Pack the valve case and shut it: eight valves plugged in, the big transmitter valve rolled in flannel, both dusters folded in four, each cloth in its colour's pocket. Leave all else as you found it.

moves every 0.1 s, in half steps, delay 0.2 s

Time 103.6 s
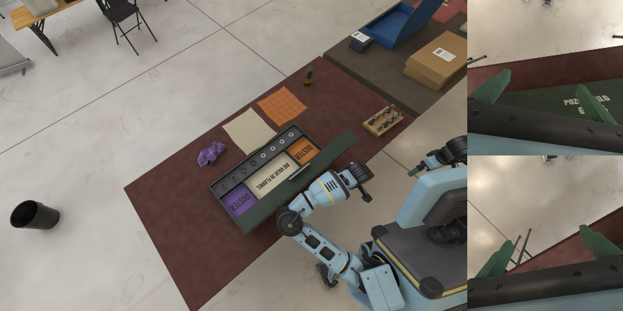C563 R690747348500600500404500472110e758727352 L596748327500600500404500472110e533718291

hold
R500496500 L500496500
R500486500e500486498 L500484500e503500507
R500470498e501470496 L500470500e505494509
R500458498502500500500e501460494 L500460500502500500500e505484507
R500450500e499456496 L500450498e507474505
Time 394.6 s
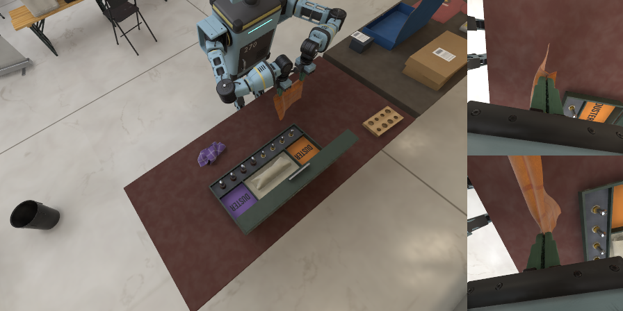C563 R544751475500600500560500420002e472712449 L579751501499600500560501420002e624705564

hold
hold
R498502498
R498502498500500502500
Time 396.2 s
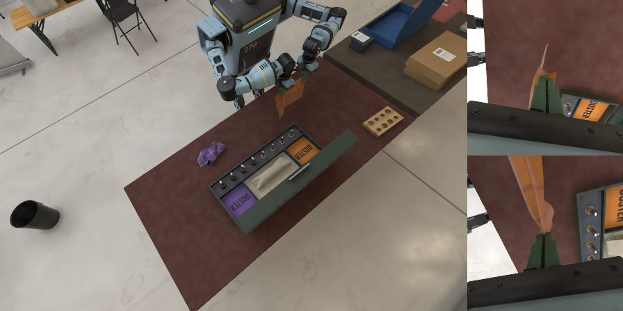C563 R546748473500600500561500421002e473706449 L580748500500600500561500421002e624702563

hold
hold
hold
hold
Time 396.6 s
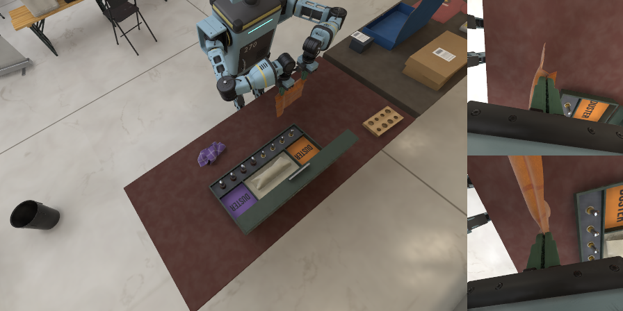C563 R546748473500600500561500421002e473706449 L580748500500600500561500421002e624702563

hold
hold
hold
hold
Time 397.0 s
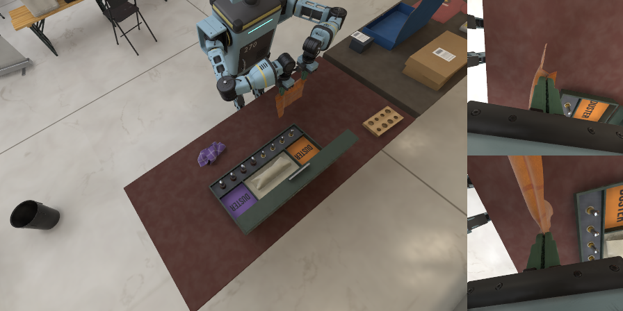C563 R546748473500600500561500421002e473706449 L580748500500600500561500421002e624702563

hold
hold
hold
hold
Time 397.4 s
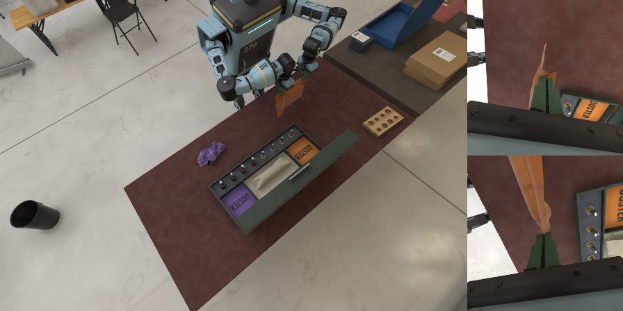C563 R546748473500600500561500421002e473706449 L580748500500600500561500421002e624702563

hold
hold
hold
hold
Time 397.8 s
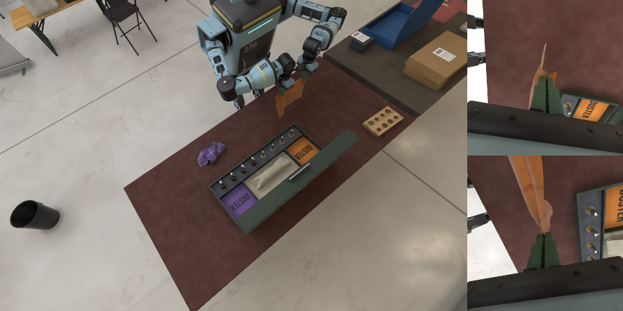C563 R546748473500600500561500421002e473706449 L580748500500600500561500421002e624702563

hold
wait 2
R504506490 L509506493
R511512482 L517512485
R517522474 L522522477e497502493
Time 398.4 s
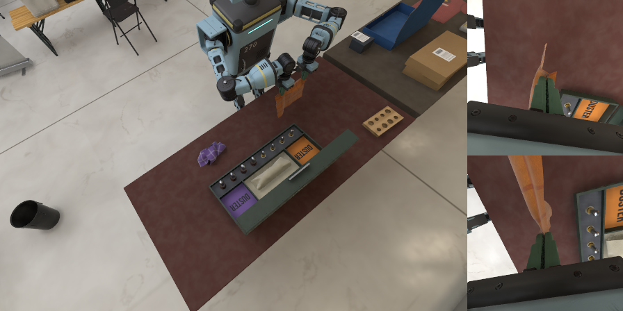C563 R546748473500600500561500421002e473706449 L580748500500600500561500421002e624702563

R517532471 L525532474
R509542481 L517542485
R499546496 L506548499
R490548508 L496550513
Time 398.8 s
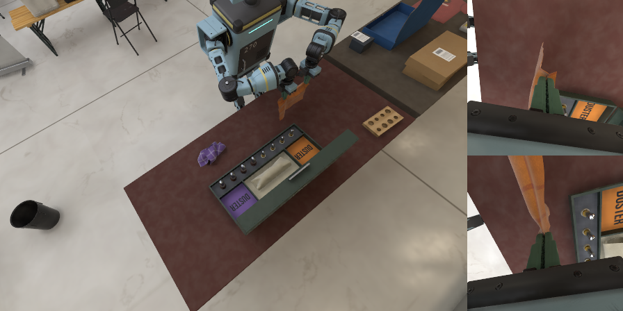C563 R549753468500600501561501421002e475708450 L584753495499600500561501421002e623703561

R485546516 L490546521
R480540523 L485542528
R475536526 L480536531
R470534529 L478534533
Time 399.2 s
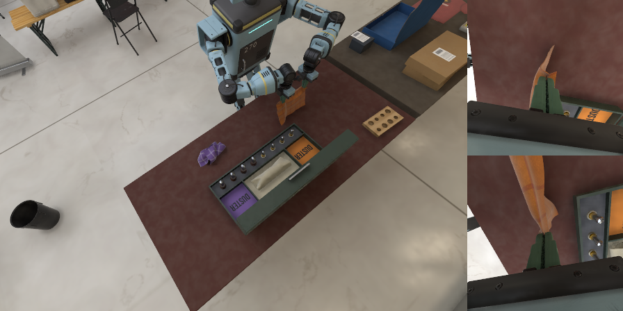C563 R548763471500600500561500421002e474713450 L582762497500600500561500421002e623709563

R472534532 L478534535
R472534530 L480536535
R474534530 L480536533
R472536530 L480536533
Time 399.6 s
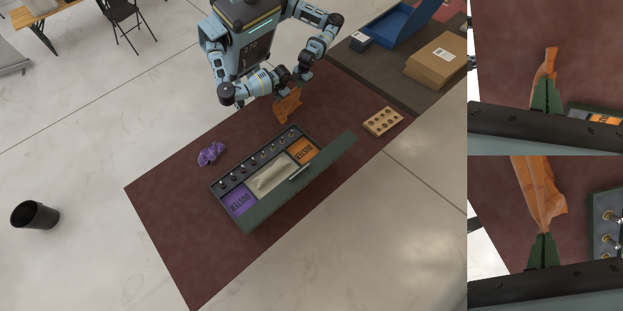C563 R543769477500600500561500421002e471717450 L577769504500600500561500421002e624713565

R473536528 L480536535e502514511
R475536528 L480536535
R472538530 L480536535
R472536532 L478536535
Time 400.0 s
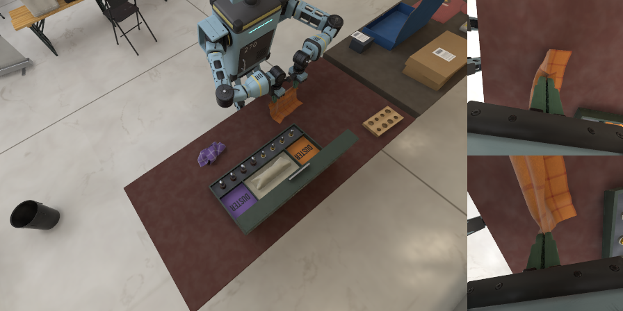C563 R538776484500600500561500421002e468721451 L572776511500600500561500421002e624717567

R472534530 L478534533
R472534532 L478534535
R472532532 L477532537
R472532532 L477534539
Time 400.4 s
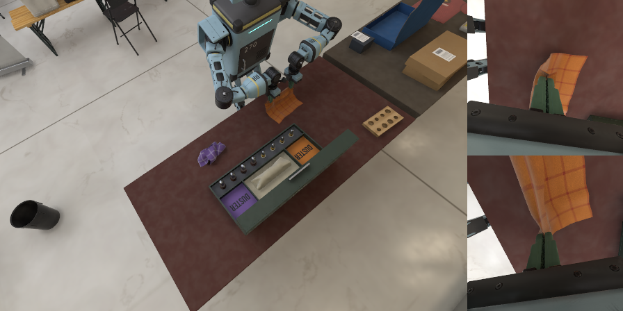C563 R532783490500600500561500421002e466726452 L567783517500600500561500421002e624721569

R472530530 L477532537
R475524524 L483526529
R481518517 L488518522
R488510510 L494512513
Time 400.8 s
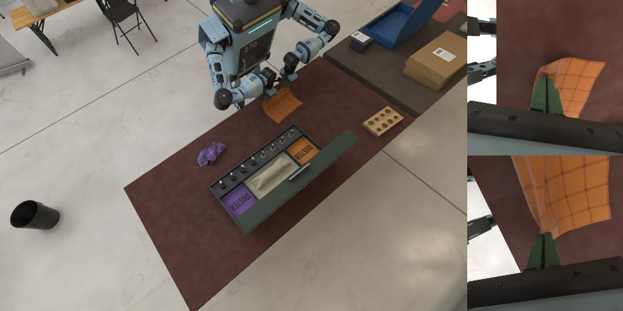C563 R527789497500600500561500421002e464731453 L562789524500600500561500421002e623726571

hold
hold
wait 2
R501504494 L506502499
R504504487 L509504493
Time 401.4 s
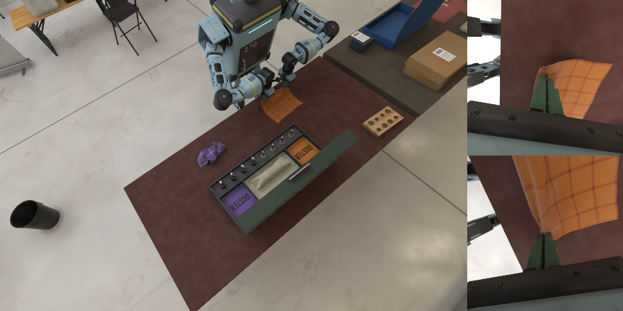C563 R526791499500600500561500421002e463732454 L560791526500600500561500421002e623728571

R510502479 L515506486
R514502476 L517506483
R517506474 L520506481
R517508474 L520506479
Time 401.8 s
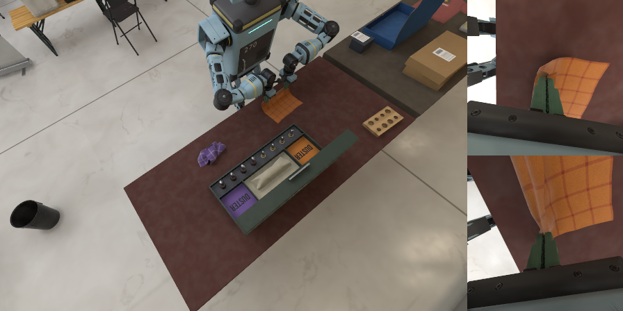C563 R528791496500600500561500421002e463732454 L562791523499600500561500421002e623727571

R515506474 L520508479
R515506474 L520508479e501492496
R515508474 L520510481e499492496
R515510474 L520512481
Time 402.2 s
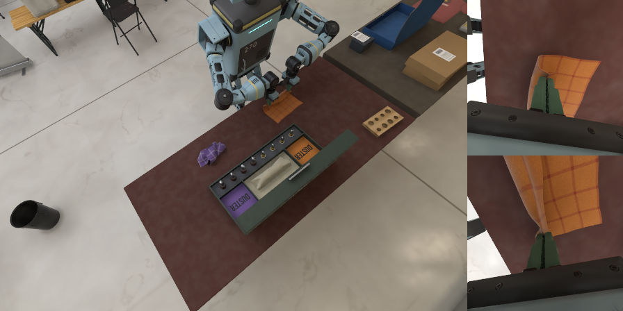C563 R532792491500600501561500421002e465731453 L566792519500600500561500421002e623727570

R515512474 L519514483
R515514474 L519514483
R515514474 L518514481
R515514474 L518516481
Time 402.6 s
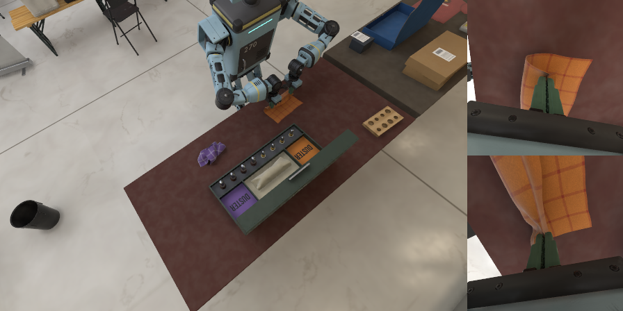C563 R536794486500600501561501421002e466731454 L570794514500600500561500421002e622726569

R515516474 L517516483
R514516476 L517516485
R509514481 L514516488
R504512487 L512512492
